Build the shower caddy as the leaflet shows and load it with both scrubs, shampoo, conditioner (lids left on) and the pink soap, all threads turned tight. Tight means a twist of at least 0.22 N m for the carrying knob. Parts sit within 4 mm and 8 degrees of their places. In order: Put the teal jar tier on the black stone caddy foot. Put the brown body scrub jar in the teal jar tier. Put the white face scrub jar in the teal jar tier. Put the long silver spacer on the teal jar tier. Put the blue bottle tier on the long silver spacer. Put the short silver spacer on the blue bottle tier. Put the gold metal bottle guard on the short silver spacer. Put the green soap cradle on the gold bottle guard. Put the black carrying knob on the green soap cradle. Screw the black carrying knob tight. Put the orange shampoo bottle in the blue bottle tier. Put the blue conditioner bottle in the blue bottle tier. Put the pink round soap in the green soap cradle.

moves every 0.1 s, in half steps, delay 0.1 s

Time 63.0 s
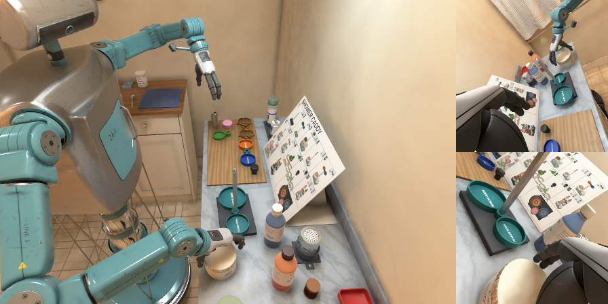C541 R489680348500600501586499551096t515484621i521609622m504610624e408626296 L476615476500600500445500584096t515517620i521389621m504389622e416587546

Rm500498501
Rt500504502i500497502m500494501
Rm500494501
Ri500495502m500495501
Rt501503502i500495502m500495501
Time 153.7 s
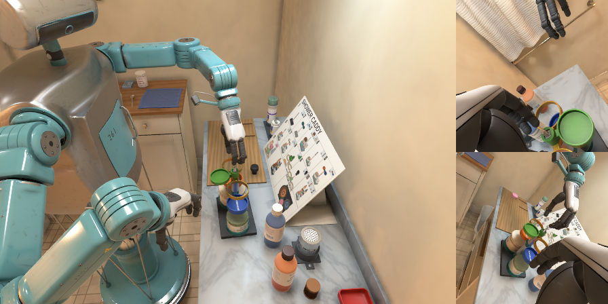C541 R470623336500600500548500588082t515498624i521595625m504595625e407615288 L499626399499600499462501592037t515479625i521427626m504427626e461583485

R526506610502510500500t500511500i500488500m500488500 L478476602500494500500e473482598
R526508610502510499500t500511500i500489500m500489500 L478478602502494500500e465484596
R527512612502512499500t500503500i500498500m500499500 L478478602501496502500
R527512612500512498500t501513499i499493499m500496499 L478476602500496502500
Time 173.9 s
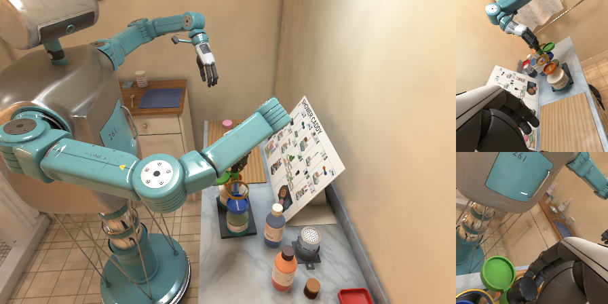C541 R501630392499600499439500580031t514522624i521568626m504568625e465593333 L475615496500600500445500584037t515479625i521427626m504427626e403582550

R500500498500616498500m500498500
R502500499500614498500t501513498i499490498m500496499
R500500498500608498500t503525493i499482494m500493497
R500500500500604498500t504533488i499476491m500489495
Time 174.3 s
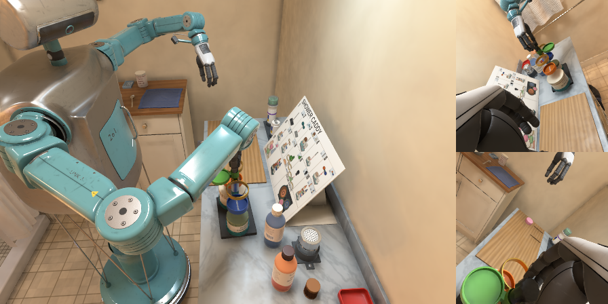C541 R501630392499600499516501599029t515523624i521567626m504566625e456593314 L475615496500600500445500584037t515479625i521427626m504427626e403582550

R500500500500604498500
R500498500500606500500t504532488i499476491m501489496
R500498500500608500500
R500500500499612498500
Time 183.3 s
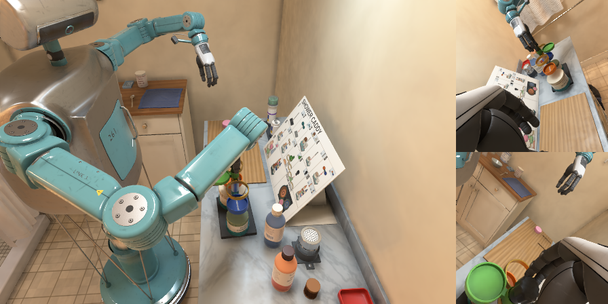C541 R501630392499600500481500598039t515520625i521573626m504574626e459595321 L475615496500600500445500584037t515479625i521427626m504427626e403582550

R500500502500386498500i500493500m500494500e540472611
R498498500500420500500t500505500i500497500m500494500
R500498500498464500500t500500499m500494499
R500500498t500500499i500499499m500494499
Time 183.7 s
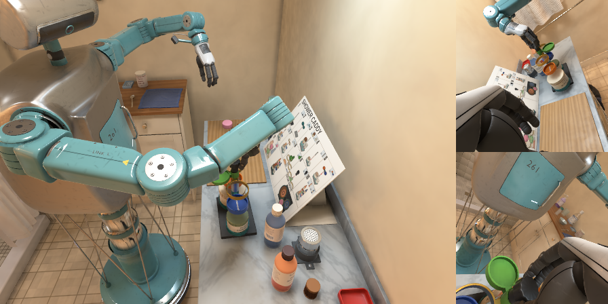C541 R501630392498600500418498558030t515523625i521568626m504567626e467591342 L475615496500600500445500584037t515479625i521427626m504427626e403582550

Rt500506499i500493498m500498499
Rt501520496i499485496m500495498
R500500498500518500500t503531490i499478493m501491496
R500500498499560498500t503531490
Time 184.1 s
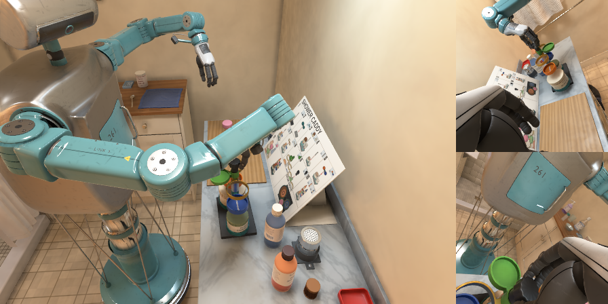C541 R501630392499600500418499557027t515524624i521567626m504565626e467591342 L475615496500600500445500584037t515479625i521427626m504427626e403582550

R500500498499598498500t504531489i499477492m501490496e468518399
R500500498500614500500t504533487i498476491m500489495
R500500498500616500500
R500500498500616500500t506533487
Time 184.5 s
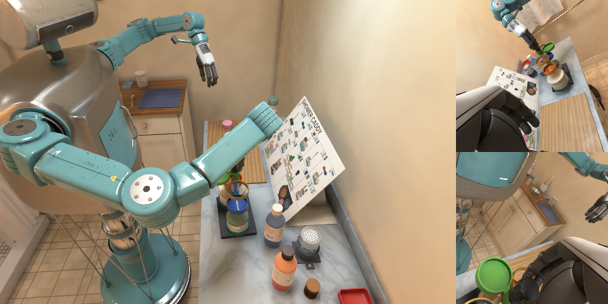C541 R501630392499600499472501596025t514526624i522566626m504565625e459594321 L475615496500600500445500584037t515479625i521427626m504427626e403582550

R500500498500612498500e460484430
R500500498500608498500
R500500500500604500500
R500500500500604500500e496496493
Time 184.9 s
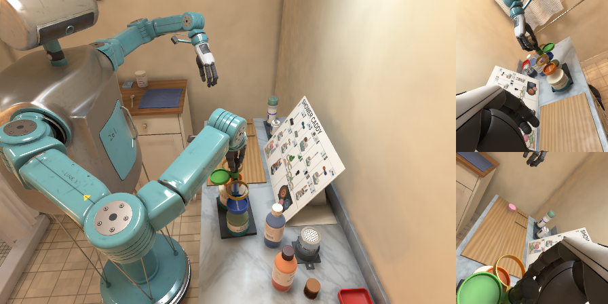C541 R501630392499600499540502592025t514526624i521567626m503565625e454592311 L475615496500600500445500584037t515479625i521427626m504427626e403582550

R500500500500604500500
R500500500500608500500
R500500500498614500500t505530489i499478492m501490496
R500500500498618500500t502514496i500490497m501496498
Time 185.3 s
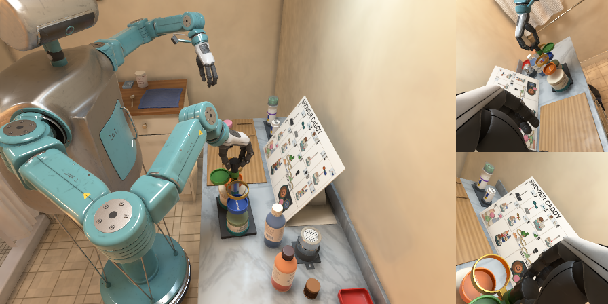C541 R501630392498600500592502540025t514526624i521567626m503565625e455592313 L475615496500600500445500584037t515479625i521427626m504427626e403582550

R500500502496616499500t500499500i500501500m500501500e547490590
R500498502496550499500e523476541
R500498502498460500500t501499500i499502500m500502500
R498500500500402500500t501499500i500502500m500502500
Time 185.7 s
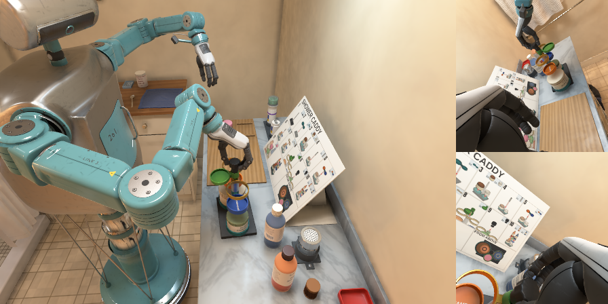C541 R501630392499600500597501474029t514523624i521568626m503566625e463590327 L475615496500600500445500584037t515479625i521427626m504427626e403582550

R499500498500386500500t500497500i500504500m500503500
R500500500502386500500t500495500i500506500m500507500
R502500500502390500500t500497500m501505500
R502500500502394500500i500501500
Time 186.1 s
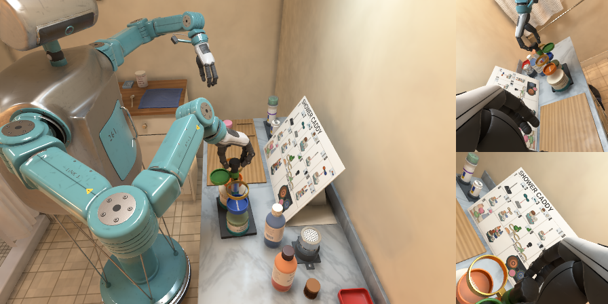C541 R501630392498600499584502555038t514520624i521573626m503572625e453590311 L475615496500600500445500584037t515479625i521427626m504427626e403582550

R500498498502396500500t501501500
R500500498502398500500
R502500500502394500500
R501500502502390500500
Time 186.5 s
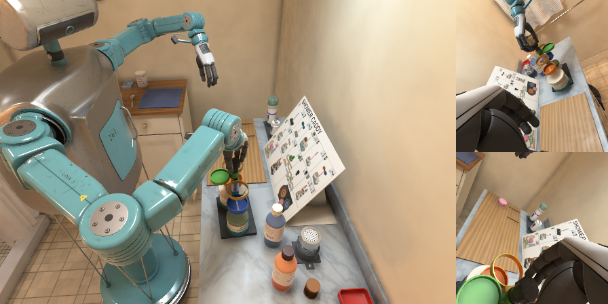C541 R501630391499600499525501597039t515520624i521573626m504573625e456593314 L475615496500600500445500584037t515479625i521427626m504427626e403582550

R500500502502386500500
R498502501502382499500t500503500i500495500m500497500
R500500502500382498500t500505500i500493500m500495500e545480608
R500500502500404500500t500505500i500493500m500495500
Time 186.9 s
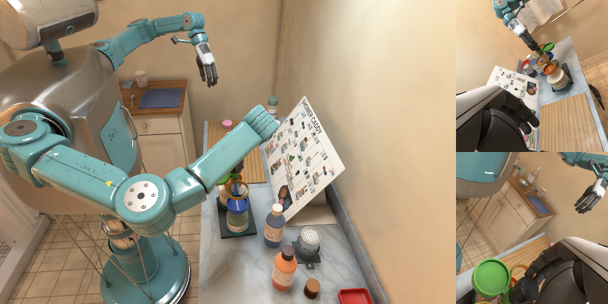C541 R501630392499600500455499589037t515521624i521572626m504573625e462594327 L475615496500600500445500584037t515479625i521427626m504427626e403582550

R500498500498484500500t500504500i500498499m500495500
R500500498496566499500t500499500i500499499m500495500
R499500496496610499500m500495500e457514392
R499500498498618500500m500498500
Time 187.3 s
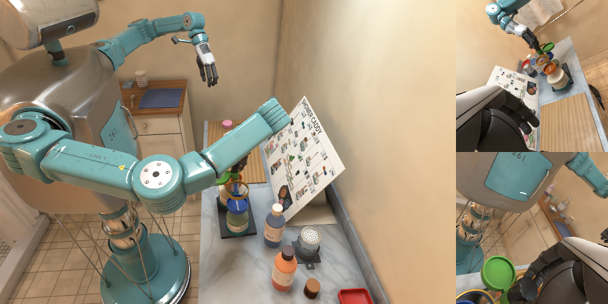C541 R501630392499600499441500580030t515523625i521569625m504566625e464593332 L475615496500600500445500584037t515479625i521427626m504427626e403582550

R502500499500616498500t501515497i499491498m500495498e451494407
R502500499500612498500t502527492i499484495m500491496
R500500498500608498500t503534488i499479493m500488495
R500500500502604499500i499478492
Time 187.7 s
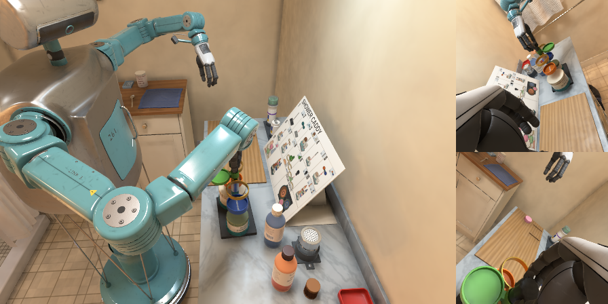C541 R501630392499600498528502596026t515526624i521568625m504566625e454591312 L475615496500600500445500584037t515479625i521427626m504427626e403582550

R500500500500604498500m501488495e492512492
R500500500500608500500
R502500500500612500500
R502500500500616500500t504531489i499479493
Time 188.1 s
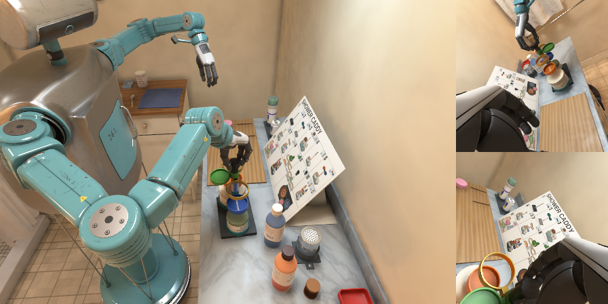C541 R501630392499600499581502559025t514526624i522567625m504565625e453592311 L475615496500600500445500584037t515479625i521427626m504427626e403582550

R502500500500618498500t502515496i499490497m500495498
R500500502500616498500t500501500i499500500m499500500e546494588
R500498502498560500500t500499500i499502500m500501500e526476546
R500500500498470500500t501499500i500502500m500502500
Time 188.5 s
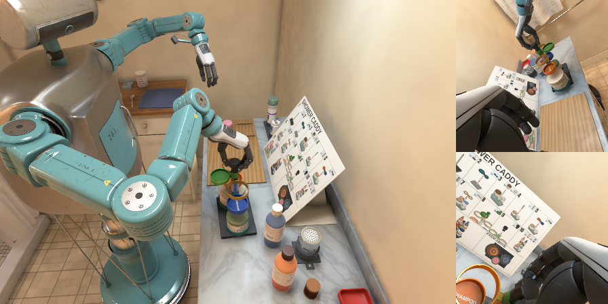C541 R501630392499600500597501474028t513525624i522568625m503567626e463591327 L475615496500600500445500584037t515479625i521427626m504427626e403582550

R500500498500406500500t501499500i500502500m501502500
R499500498501386502500t501498500i500503500m500503500
R500500500501384502500t500495500i500505500m500505500
R501500502502388500500t500496500i500505500
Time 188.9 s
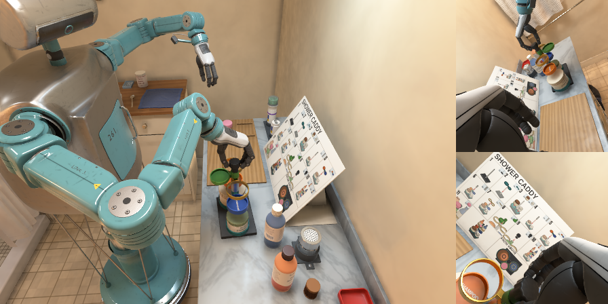C541 R501630391499600499597502525032t514523625i522571625m504569626e457591316 L475615496500600500445500584037t515479625i521427626m504427626e403582550

R502498500504392499500t501498500i500503500
R502498499504396501500t501500500i499499500
R502498499502398500500
R501500502502394500500t500501500
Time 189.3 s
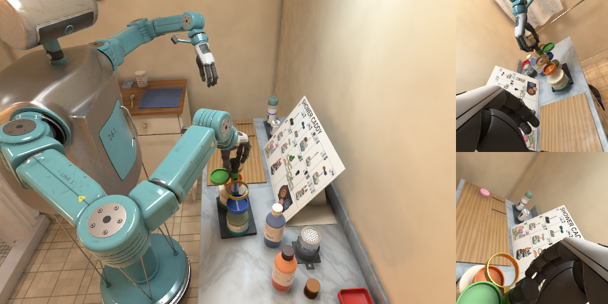C541 R501630391499600499544502590039t515520625i521574625m504573626e454592312 L475615496500600500445500584037t515479625i521427626m504427626e403582550

R500502502502390500500
R500500502502386500500
R500498500502384499500t500503500i500498500m500496500
R500500502500384498500t500505500i500496500m500494500
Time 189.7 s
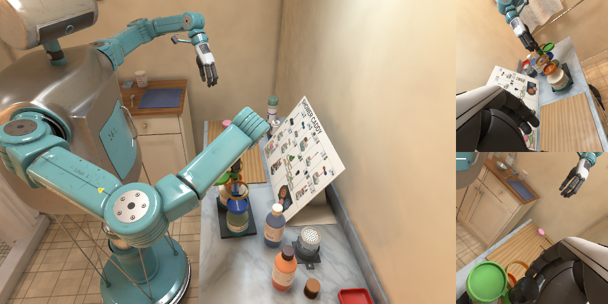C541 R501630392499600500467500594038t515520625i521573625m504573626e462594327 L475615496500600500445500584037t515479625i521427626m504427626e403582550

R500500502500390500500t500505500i500496500
R500500502498428500500t500505500i500496500m500494500
R500498500498472500500t500500499i500496500m500494500
Rt500500499i501500500m500494499
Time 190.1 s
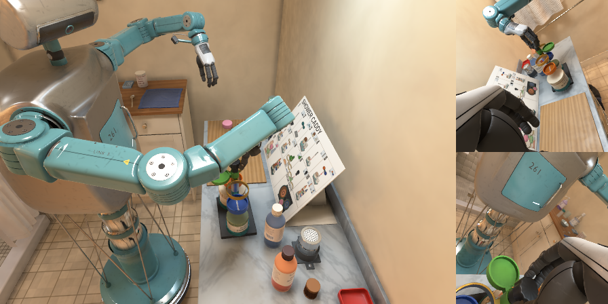C541 R501630392499600501419498558030t515523625i521569625m504567626e467592342 L475615496500600500445500584037t515479625i521427626m504427626e403582550

Rt500507499i500497500m500498499
Rt501521495i500489497m501495497
R500500498498518500500t503532490i499481494m501491496e497496479
R500500498498548500500t503530490m501490496
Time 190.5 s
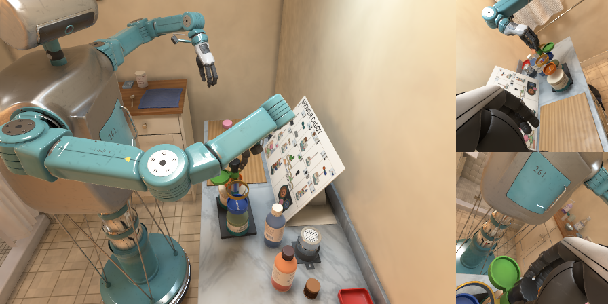C541 R501630392499600500418499558026t515525624i521568625m504565625e467591341 L475615496500600500445500584037t515479625i521427626m504427626e403582550

R500500498500572498500t504530490m500489496
R500500498500580498500t504532488i499479493m500488495
R500500498500582500500t505533487i499479492m501487495
R500500500500582500500e465500425
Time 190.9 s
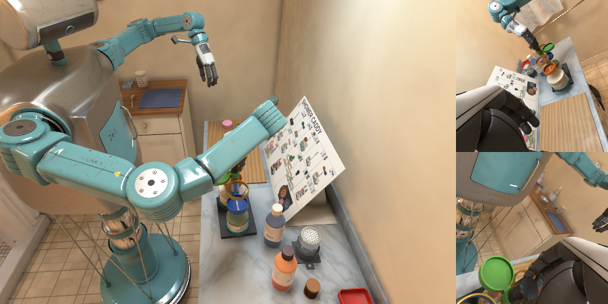C541 R501630392500600499455501589025t514526624i521568625m503565625e462594326 L475615496500600500445500584037t515479625i521427626m504427626e403582550

R498500500500582500500
R498500500500582500500
R498500500502582500500
R498500500500582500500
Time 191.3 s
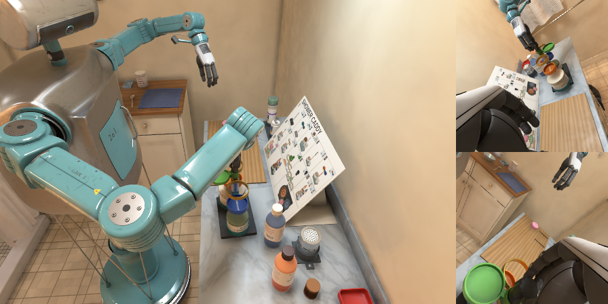C541 R501630392499600499512501599025t515526624i521567625m504565625e455593314 L475615496500600500445500584037t515479625i521427626m504427626e403582550

R498500500500580500500
R498500501500580500500
R498500501500582500500
R498500501500582500500
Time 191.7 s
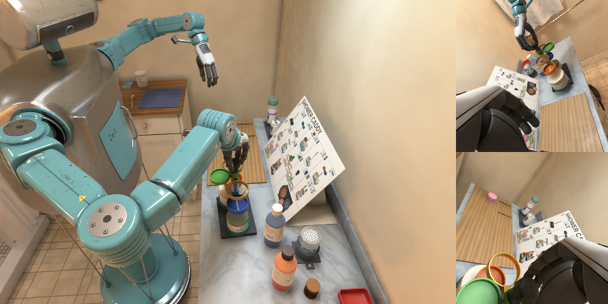C541 R501630392499600499558501581025t515526624i521567625m504565626e453591310 L475615496500600500445500584037t515479625i521427626m504427626e403582550

R500500502500582498500
R500500502500582498500
R499500504498582500500e532492545
R499500504498582500500
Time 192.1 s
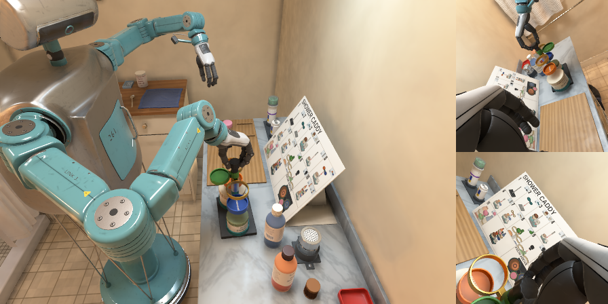C541 R501630391499600500593501536025t515526624i521567625m504564626e455591313 L475615496500600500445500584037t515479625i521427626m504427626e403582550

R499500504498582500500t503517495i499489497m500493497
R501500504500582500500t501500500i500500501m500499500e533498566
R501500502500538500500t500499500i500501500m500501500
R500500502500464500500t500499500i500502500m500502500e487488470
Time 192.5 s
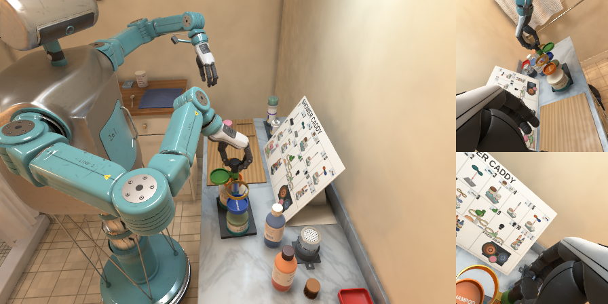C541 R501630391499600500598501478027t515525624i521568625m504565626e462590325 L475615496500600500445500584037t515479625i521427626m504427626e403582550

R500500502500408500500t501499500i500502500m500502500
R500500500502386500500t501498500i500503500m500502500
R500498500502386500500t500495500i500506500m500508500
R500498500502392499500t500496500i500505500m500508499e468498455
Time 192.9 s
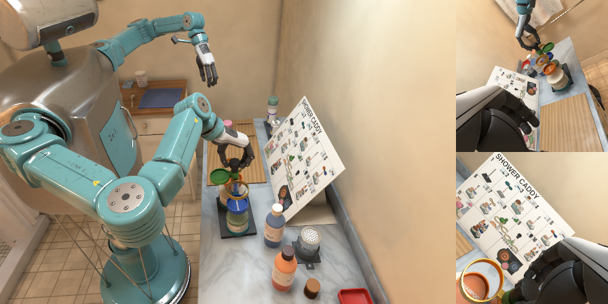C541 R501630392498600499593502536033t515522625i521571625m504568626e455589313 L475615496500600500445500584037t515479625i521427626m504427626e403582550

R502498500502396499500t500498500i500502500m500504499
R502498500502398500500i500499500
R502500500502398500500t500501500m500499500
R502500500502396500500
